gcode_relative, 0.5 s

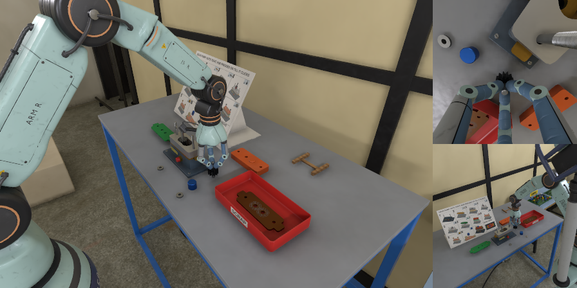R 490 141 56, 0 0 -100, 97 26 0, 5, tips 0 -11 146, 9 5 146, -8 5 146. Base. Camera 201 -495 568, 36 76 -53, 89 -45 -4

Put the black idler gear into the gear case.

G91 G1 X0.1 Y-0.3 Z5.2 A0.0 B0.0 C0.0 S0.0
M100 (index) 1.1 0.5 0.7
